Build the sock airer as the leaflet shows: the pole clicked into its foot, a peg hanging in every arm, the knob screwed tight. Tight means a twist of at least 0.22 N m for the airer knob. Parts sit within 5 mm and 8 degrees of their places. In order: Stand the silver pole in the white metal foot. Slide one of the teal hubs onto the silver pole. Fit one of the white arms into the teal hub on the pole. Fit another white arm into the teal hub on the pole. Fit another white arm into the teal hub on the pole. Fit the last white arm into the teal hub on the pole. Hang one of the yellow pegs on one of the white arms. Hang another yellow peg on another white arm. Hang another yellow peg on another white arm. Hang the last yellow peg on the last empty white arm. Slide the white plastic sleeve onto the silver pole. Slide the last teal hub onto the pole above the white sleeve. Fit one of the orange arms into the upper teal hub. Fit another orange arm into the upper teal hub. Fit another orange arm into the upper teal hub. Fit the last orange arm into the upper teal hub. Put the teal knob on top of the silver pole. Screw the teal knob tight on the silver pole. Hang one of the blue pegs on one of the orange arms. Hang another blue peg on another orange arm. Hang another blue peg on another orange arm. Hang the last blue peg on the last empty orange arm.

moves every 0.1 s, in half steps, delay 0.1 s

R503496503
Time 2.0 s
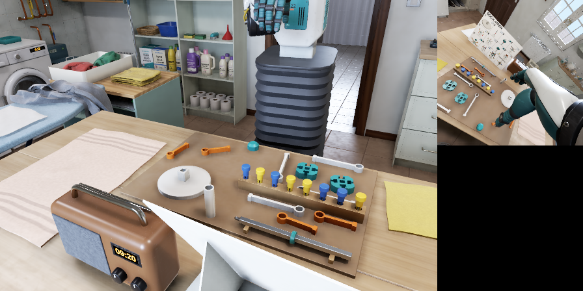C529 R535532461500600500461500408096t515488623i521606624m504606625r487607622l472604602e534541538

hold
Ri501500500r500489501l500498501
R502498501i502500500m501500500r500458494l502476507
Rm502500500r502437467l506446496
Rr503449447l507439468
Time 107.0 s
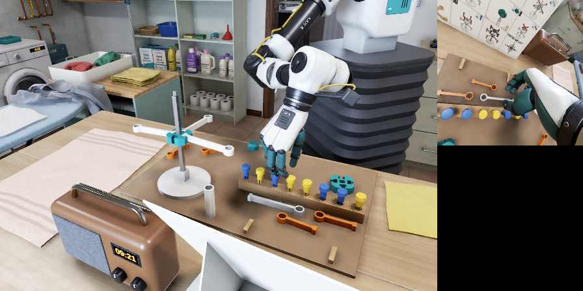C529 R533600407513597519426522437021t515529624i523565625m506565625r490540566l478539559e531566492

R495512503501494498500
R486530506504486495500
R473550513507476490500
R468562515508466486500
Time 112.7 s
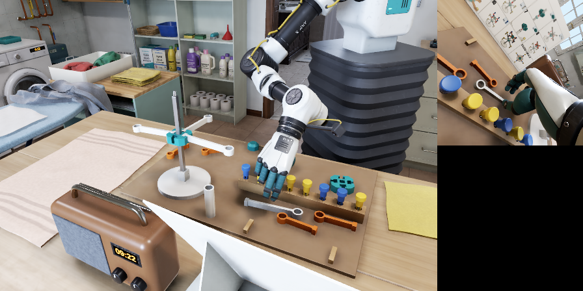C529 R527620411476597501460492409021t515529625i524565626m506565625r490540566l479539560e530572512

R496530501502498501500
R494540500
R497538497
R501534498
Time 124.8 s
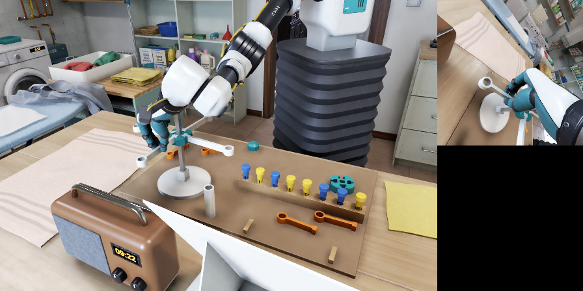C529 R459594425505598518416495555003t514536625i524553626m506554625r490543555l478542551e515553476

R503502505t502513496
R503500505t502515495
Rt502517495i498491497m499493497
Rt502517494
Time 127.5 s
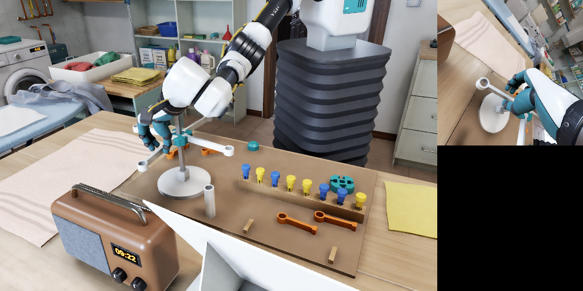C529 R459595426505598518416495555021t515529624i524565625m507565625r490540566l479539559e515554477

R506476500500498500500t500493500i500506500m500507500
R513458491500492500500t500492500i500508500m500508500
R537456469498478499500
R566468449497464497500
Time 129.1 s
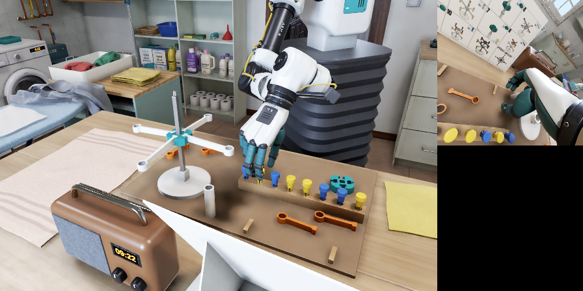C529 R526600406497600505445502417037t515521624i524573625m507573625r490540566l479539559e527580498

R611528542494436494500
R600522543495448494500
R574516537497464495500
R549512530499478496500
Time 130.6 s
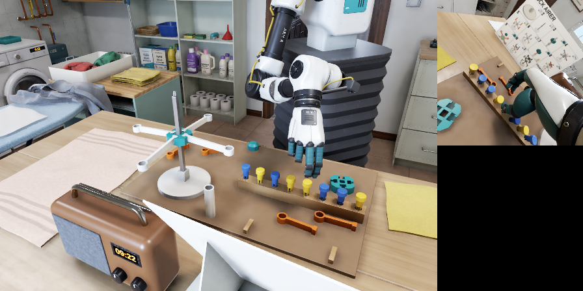C529 R548606415499600500484500401037t515521624i524573625m507573625r490540566l479539559e533588511

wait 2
R501514504
R500532506501500498500
R500542508
R503540505
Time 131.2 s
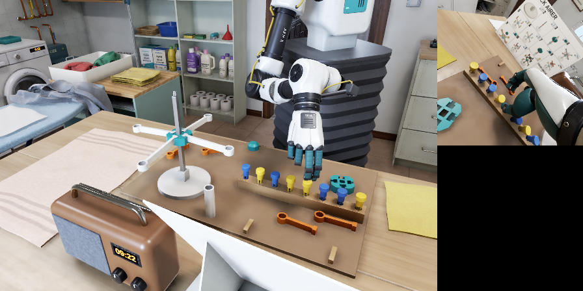C529 R548610416500600500484500401037t515521624i524573625m507573625r490540566l479539559e533589513

R503534503
R501524502
R501512502
R502502501
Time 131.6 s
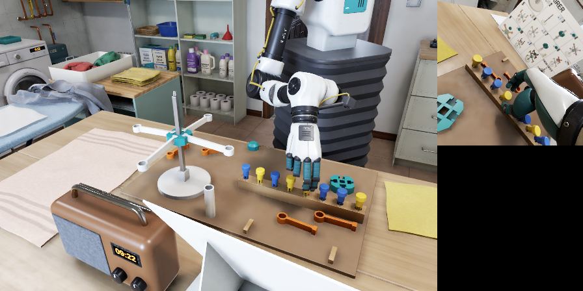C529 R548617416500600501484501401037t515521624i524573625m507573625r490540566l479539559e534590516

hold
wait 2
Rt500505500i500496500m500495500
hold
Rt500505500i500496500m500495500
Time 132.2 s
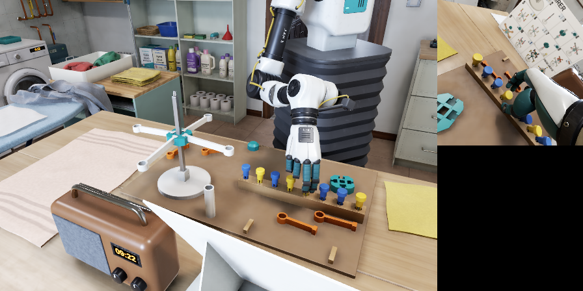C529 R548617416500600500484500401033t515523624i524571625m507571625r490540566l479539559e534590516

Rt500504500i500496500m500495500
Rt500504500i500496500m500495500
Rt500504500i500496500m500495500
Rt500504500i500496500m500495500
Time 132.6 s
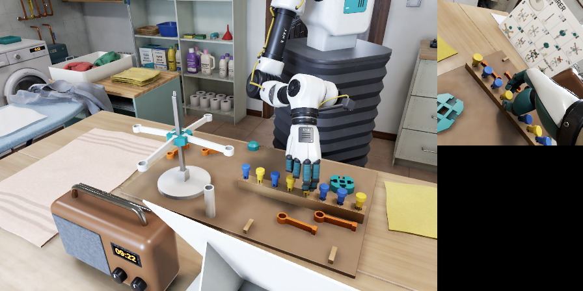C529 R548617416500600500484500401022t515528624i524566625m507564625r490540566l479539559e534590516

Rt500504500i500496500m500495500
Rt500499500i500496500m499500500
Ri500496501m500501500
Rt500503499i499500500m500498499
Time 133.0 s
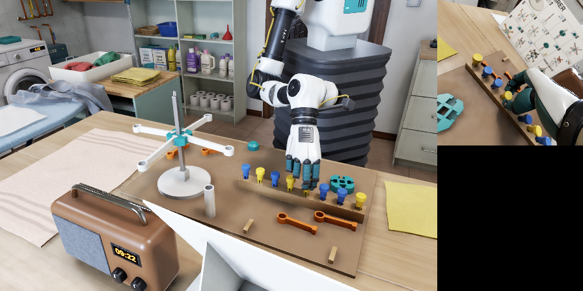C529 R548617416500600500484500401018t515529625i524562625m506562626r490540566l479539559e534590516

Rt500509498i499499499m500495498r500500499
Rt501512497i499498498m500494498r500500497l500500497
Ri500496498
Rr500500497l501500497
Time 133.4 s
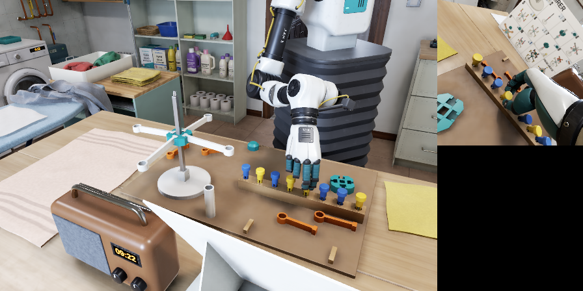C529 R548617416500600500484500401016t515531624i523563625m507561625r490540564l479539558e534590516

Rm499494498r500500497l501501498
Ri499496499l501501498
Rr500500497l500500498
Rl500500498
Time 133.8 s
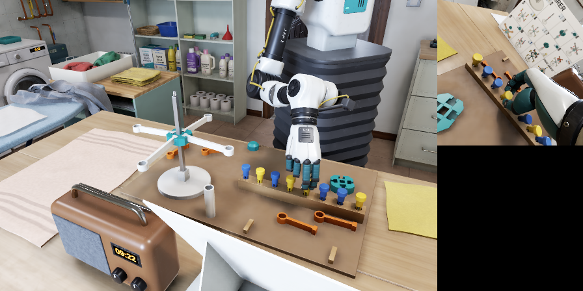C529 R548617416500600500484500401015t516531624i524562625m506561625r490540561l479540555e534590516

Rt500510498r500501497l500500498
Ri499495499l500501498
R502494501m500494498r500501498l500501498
R502476501t500511497r500501498
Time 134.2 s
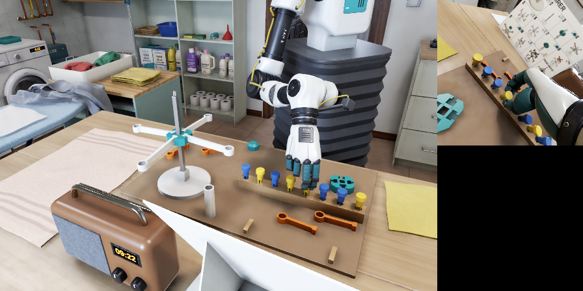C529 R548617416500600500484500401015t516531624i523562625m506561626r490541558l479541552e534590516

R502456501m500493497l500501499
R499444498498502499500r499501499
R490440491500506500500
R468436474500514500500t500512496r500502499
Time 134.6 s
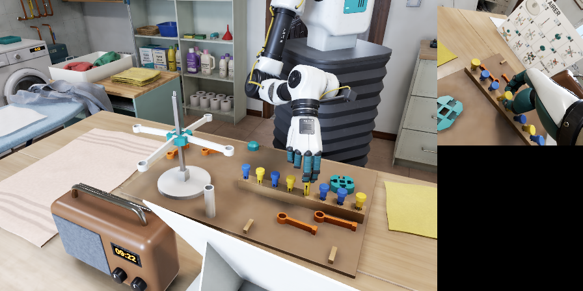C529 R548609416501600500483500401015t516531624i523562625m506561625r490542556l478542551e531588512

R444432456500520500500
R418434446502528501500i499494498
R400436442502536501500
R389438447501542502500
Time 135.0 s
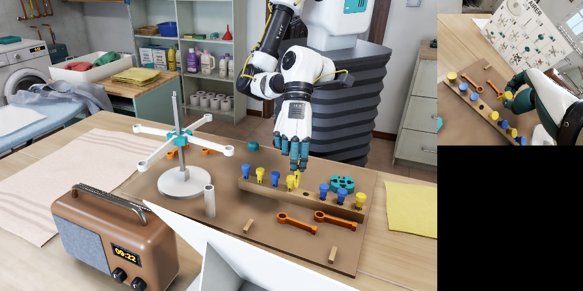C529 R535596407501600501467501406015t516531624i523562625m506561625r490543556l478542551e521578500

R385440459499544502500
R384442469499548502500
R384446477499550502500
R385446486501550502500
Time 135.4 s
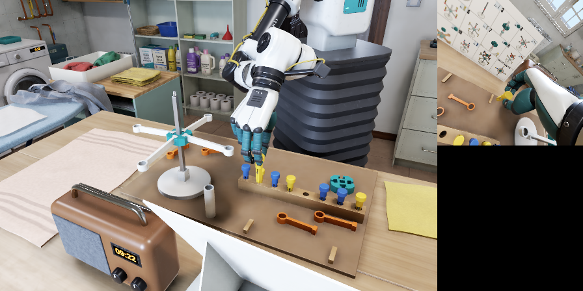C529 R510585398500600501439501421015t515531624i523562625m506561625r490543556l478542551e513566491

R382446495501550502500
R379446507501548502500
R375448520499546502500
R372452534499544502500
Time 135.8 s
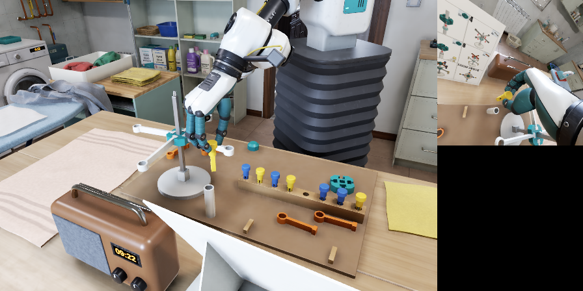C529 R485575398500600502415501447015t515531624i523562625m506561625r490543556l478542551e507555486

R375458546499542502500
R384472552501536502500
R398492553501530502500
R426514542500520500500
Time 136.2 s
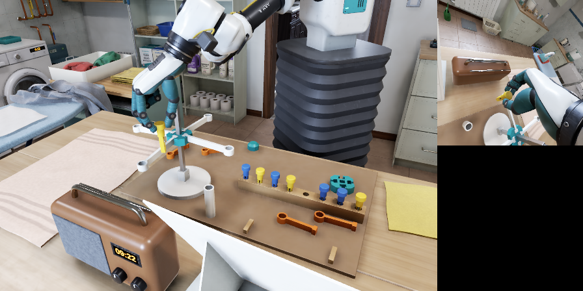C529 R460569407500600502404501472015t515531624i523562625m506561625r490543556l478542551e496544491

R453528530500512500500
R480538517500506500500
R498536506t499512496
R504522501
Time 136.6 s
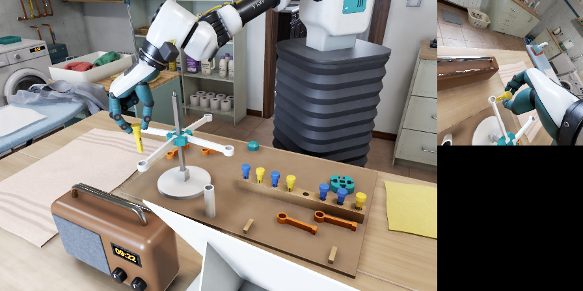C529 R451575412501600502402501480015t515531624i523562625m506561625r490543556l478542551e492542495

R504506501499500502500
hold
hold
hold
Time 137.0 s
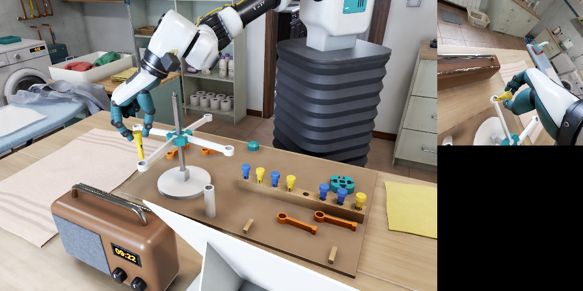C529 R451577411500600502402501480015t514531624i523561625m506561625r490543556l478542551e493543495

hold
hold
hold
R503496505
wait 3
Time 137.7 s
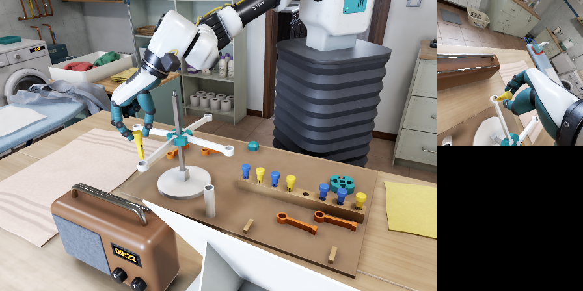C529 R451577412500600502402501480015t514531624i523561625m506561625r490543556l478542551e492543496

R504496501499498502500
R505500497501496504500
R506504494500496506500
R506506495501496504500
R504506499
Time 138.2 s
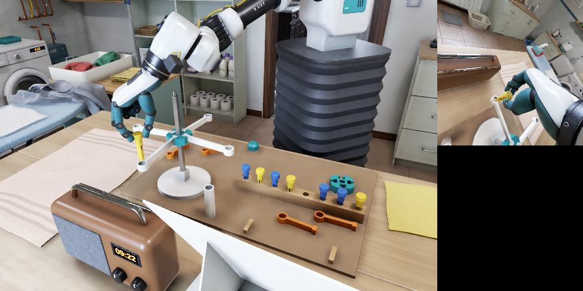C529 R452578410497600502403498478015t514531624i523561625m506561625r490543556l478542551e494545494

R503508503498500501500
R503508505
R501506504497500503500t501512497m500493497
R501506502495500503500
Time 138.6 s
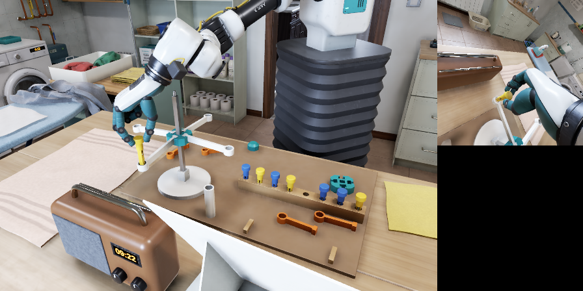C529 R452581410496600501403497478015t514531624i523561625m506561625r490543556l478542551e494546496

R503508503
R503508503496500501500
R503510503
R503508503497500503500
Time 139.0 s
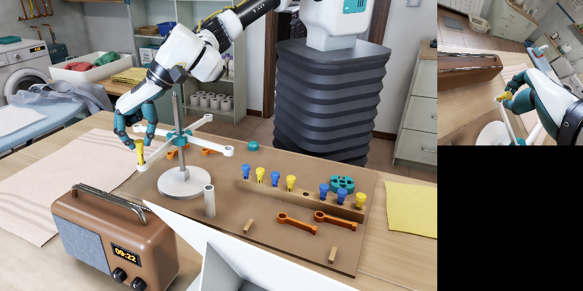C529 R452583410495600498403495478015t515531624i523561625m506561625r490543556l478542551e492546498

R504508501497500503500
R504508501
R503510503498500501500
R503510503496500501500
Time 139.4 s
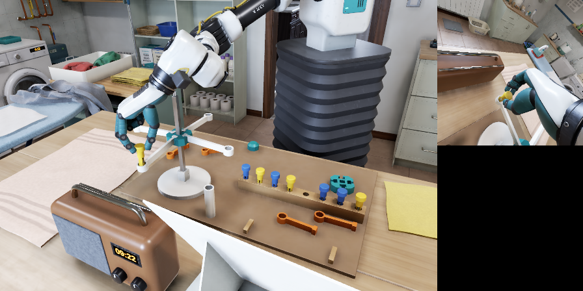C529 R452585410494600497403493478015t515531624i523561625m506560625r490543556l478542551e492547499

R501508502
R502506501498500501500
R502508501
R501508502
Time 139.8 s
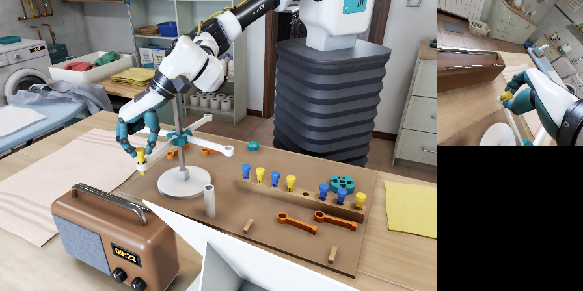C529 R452588410493600495403492478015t515531624i523561625m506560625r490543556l478542551e493548499

R501504502502500499500
R501502502
R503502503505500497500
R503502503507500496500
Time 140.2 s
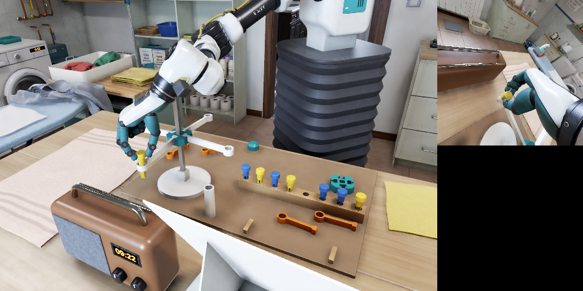C529 R452590410494600496403493478015t515531624i523561625m506560625r490543556l478542551e494549498

R502504501507500496500
R501508498507500496500
R501510498507500498500
R502508499507500498500
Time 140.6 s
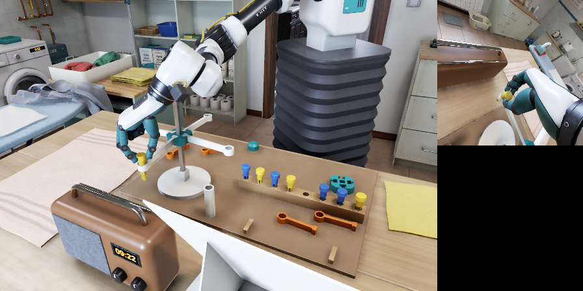C529 R452592410497600502403498478015t515531624i523561625m506560625r490543556l478542551e498552494

R502506501507500498500
hold
R501500502
hold
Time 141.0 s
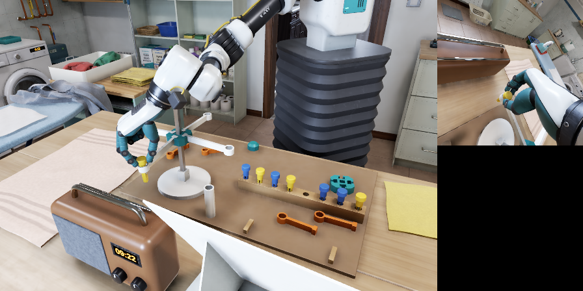C529 R452593410499600506403500477015t515531624i523561625m506560625r490543556l478542551e501553491

hold
hold
Rt501507498i500497499m500496498
R504494501t500501500i500499500m500499500
Rt500498500i500502500m500502500
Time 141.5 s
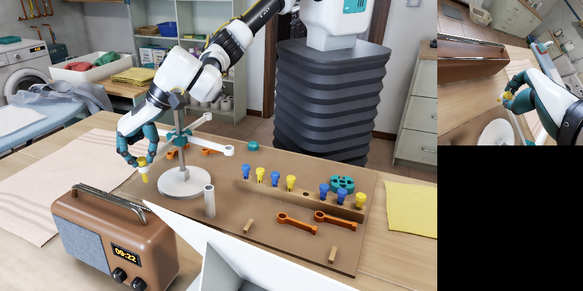C529 R452593410498600506403500478016t515530624i524561625m506561625r490543556l478542551e501553491

Rt500496500i500504500m500504500
Rt500491500i500510500m500511500r500499502l500499501
Rt500491500i500509500m500511500r500498504l500498504
Rt500494500r500497505l500499503
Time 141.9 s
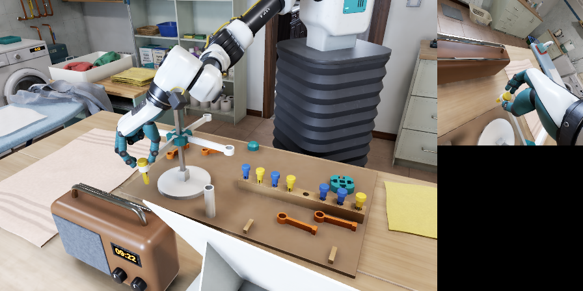C529 R452593409498600505403500477033t514522624i524570625m506570625r490542557l478541552e501553491

Rt500498500m500503500r500499506l501499505
hold
Ri500501500r500500504l500500503
Rl500500502
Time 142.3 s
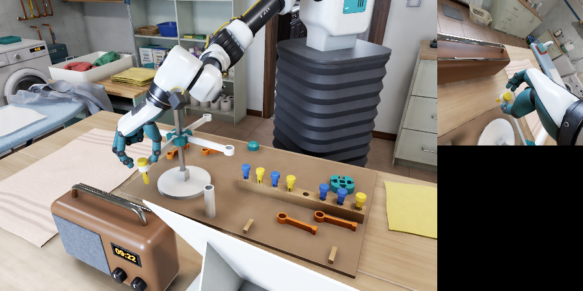C529 R452593410498600505403500477038t514520624i523572625m506573625r490541564l479540557e501553491

Rr500500502l500500502
hold
hold
R503476505l500499501
R505456506499498498500
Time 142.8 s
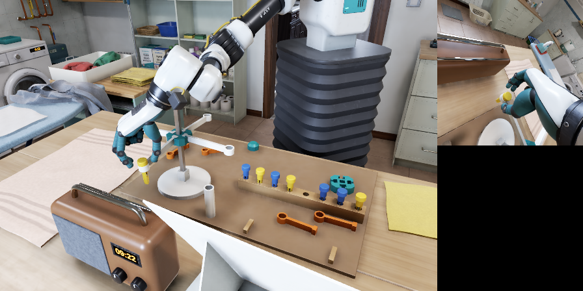C529 R452592410498600506403500478038t514520624i523573625m506573625r490541565l478539559e501553491

R515446505499494498500
R536454505501490498500
R573474501500482500500
R605490499500474500500
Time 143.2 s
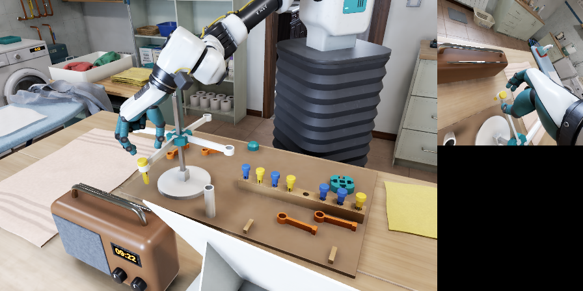C529 R459584410499600505405500470038t514520624i523573625m506573625r490541565l478539560e495549495

R624504498499466498500
R633510497499460498500
R633514497499454498500
R631516494499450496500
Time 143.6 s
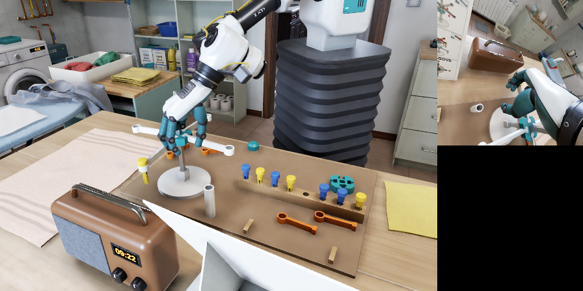C529 R485586409498600503416500446038t514520624i523573625m506573625r490541565l478539560e495553500

R630518493501446496500
R633522490499444498500
R633524490499444498500
R631526490499444498500
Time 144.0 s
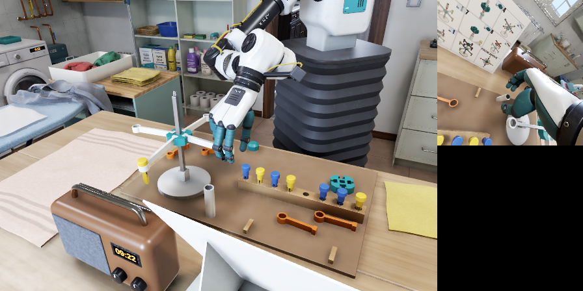C529 R511591407498600503443501418038t514520624i523573625m506573625r490541566l478539560e505567501

R629524487499444498500
R627522487499444498500
R627522487499446498500
R629526489497448497500
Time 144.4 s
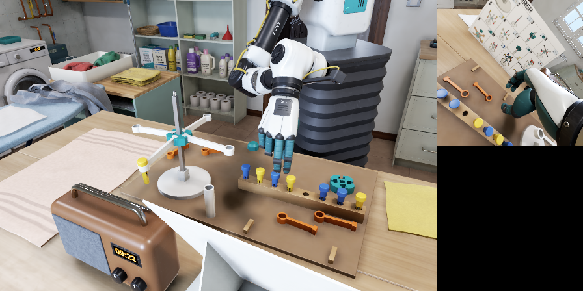C529 R537596404499600501479501402038t514520624i523573625m506573625r490541565l478539560e525580498

R630530493499454498500
R631530496498458499500
R623526494498466499500
R607520491499472498500
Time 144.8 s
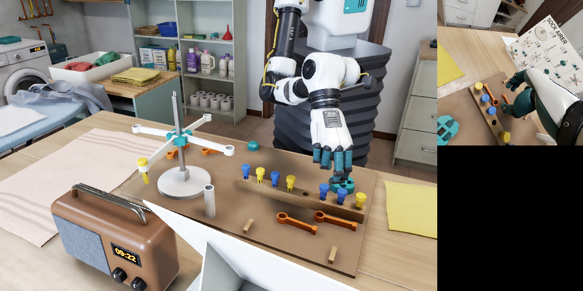C529 R563602402499600500509500400038t514520624i523573625m506573625r490541566l478539560e549587497

R579514495499480498500
R550510501498488499500
R524504503
hold
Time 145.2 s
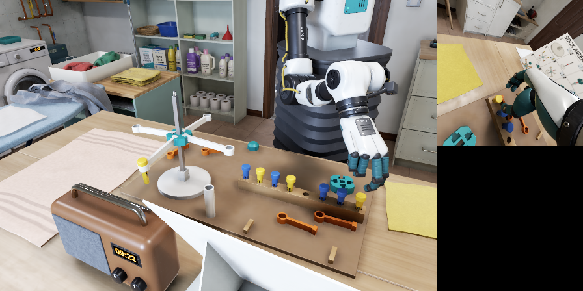C529 R575605400500600499519499402038t514520624i523573625m506573625r490541566l478539560e559588497

R501496502
hold
hold
R501514504
R499530504502500501500
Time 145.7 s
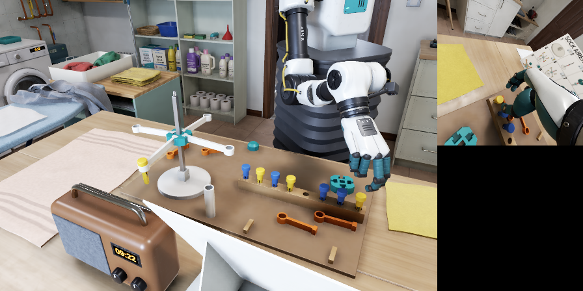C529 R575605400500600499519499402038t514520624i523573625m506573625r490541565l478539560e559588497

R498544506
R499542504
R503536505
R503524503
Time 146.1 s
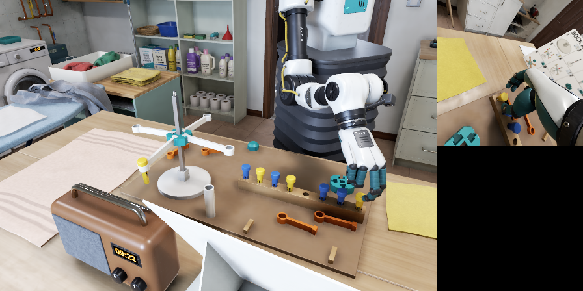C529 R575615401500600500519500402038t514520624i523573625m506573625r490541566l478539560e559589500

R504510501
R501502502
hold
hold
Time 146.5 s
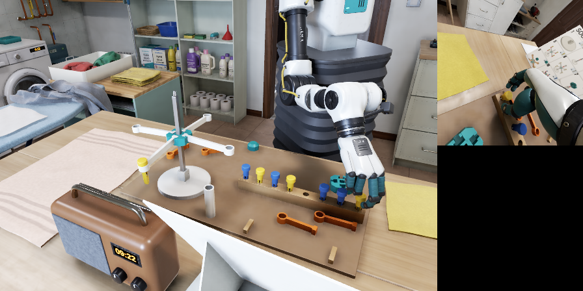C529 R575617401500600500519500402038t514520624i523573625m506573625r490541566l478539560e559589501

hold
hold
R500496500
hold
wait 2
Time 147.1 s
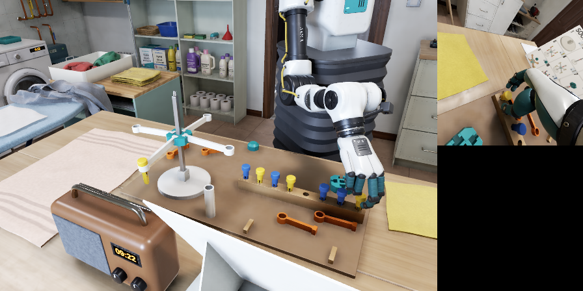C529 R575617401500600500519500402038t514520624i523573625m506573625r490541565l478539560e559589500

Rt501505500i500496500m500495500
hold
Rt500505500m500495500
Rt500504500i500496500m500495500
Rt500504500m500495500
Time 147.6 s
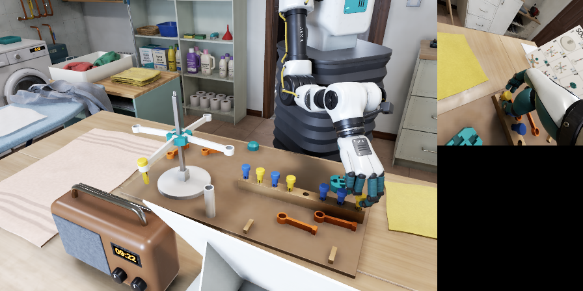C529 R575617401500600500519500402027t515526624i523569625m506567625r490541566l478539560e559589500

Rt500504500i500496500m500495500
Rt500505500i500496500m500495500
Rt500504500i500496500m500495500
Rt500504500i500496500m500495500
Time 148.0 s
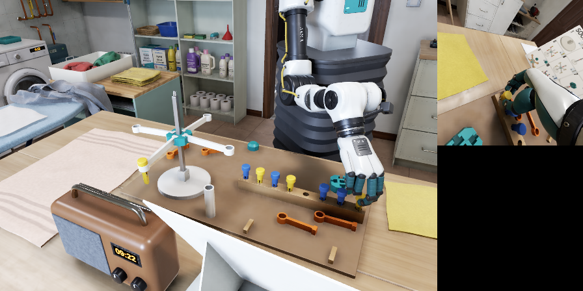C529 R575617401500600500519500402018t515530625i524564625m506562626r490541566l478539560e559589500

Rt500500499i500496500m500500499
Rt500503499i500501500m500498499
Rt501509497i500499499m500496498r500500499l501501499
Rt501514497i499497499m500493498r500500497l501501497
